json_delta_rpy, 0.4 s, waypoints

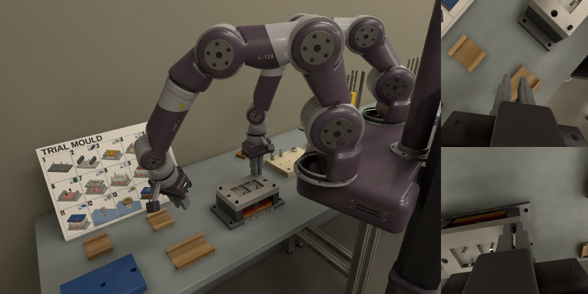R 387 0 94, 0 0 -100, -24 -97 0, 9. L 393 335 148, 12 -39 -91, -96 -30 0, 14. Base. Camera -158 729 644, 63 -64 -44, -73 -68 -5

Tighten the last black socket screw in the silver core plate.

{"right": {"position": {"x": 0.1, "y": -0.5, "z": 0.5}, "rotation": {"roll": 0.0, "pitch": 0.1, "yaw": -11.2}, "grip": 0.00}, "left": {"position": {"x": -0.2, "y": -0.7, "z": 0.3}, "rotation": {"roll": 0.2, "pitch": 0.2, "yaw": 0.4}}, "base": {"forward": 0.0, "left": -0.5, "turn_left": 0.0}}
